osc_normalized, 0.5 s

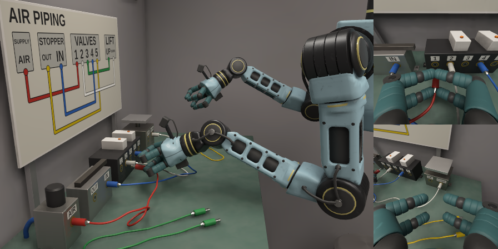R 624 12 153, 48 66 -57, 81 -59 0, 22, tips 19 -19 109, 19 19 109, -19 19 109, -19 -19 109. L 502 349 61, 79 46 -41, 51 -86 0, 0, tips 19 4 110, 19 -6 110, -19 -10 110, -19 9 110. Base. Camera -128 888 380, 63 -73 -25, -76 -65 0

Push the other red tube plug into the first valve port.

[0.000, 0.000, 0.000, 0.000, 0.000, 0.000, 0.61, 0.000, 0.000, 0.000, 0.000, 0.000, 0.000, 0.000, 0.000, 0.000, 0.000, 0.000, 0.000, 0.004, 0.006, -0.008, 0.001, -0.001, 0.009, 1.00, 0.000, 0.000, 0.000, 0.000, 0.000, 0.000, 0.000, 0.000, 0.000, 0.000, 0.000, 0.000, 0.000, 0.000, 0.000]
